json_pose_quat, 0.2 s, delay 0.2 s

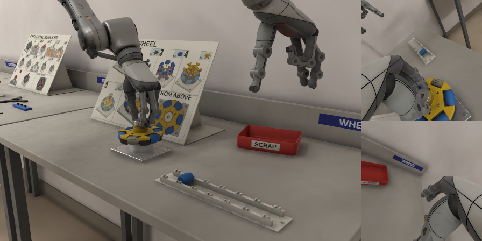R 653 -172 1015, 0 0 -100, 100 0 0, 104, tips 9 -10 133, 26 112 135, 7 113 135, -11 43 71. L 490 150 884, -2 1 -100, -27 96 1, 22, tips 15 -31 133, 25 -70 135, 6 -69 134, -11 -47 60. Camera 243 -661 1114, 39 88 -26, 91 -40 0
{"right": {"position": [0.653, -0.172, 1.015], "rotation": [0.001, -0.707, -0.707, 0.001], "gripper": 0.104, "thumb": [0.009, -0.010, 0.133], "index": [0.026, 0.112, 0.135], "middle": [0.007, 0.113, 0.135], "ring": [-0.011, 0.043, 0.071]}, "left": {"position": [0.490, 0.150, 0.884], "rotation": [0.007, 0.138, -0.990, -0.007], "gripper": 0.022, "thumb": [0.015, -0.031, 0.133], "index": [0.025, -0.070, 0.135], "middle": [0.006, -0.069, 0.134], "ring": [-0.011, -0.047, 0.060]}}

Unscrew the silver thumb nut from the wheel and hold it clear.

{"right": {"position": [0.652, -0.172, 1.015], "rotation": [0.000, -0.707, -0.707, 0.000], "ring": [-0.012, 0.043, 0.072]}, "left": {"position": [0.491, 0.151, 0.884], "rotation": [0.000, 0.403, -0.915, 0.000], "gripper": 0.007, "thumb": [0.018, -0.060, 0.122], "index": [0.024, -0.055, 0.130], "middle": [0.006, -0.056, 0.129]}}
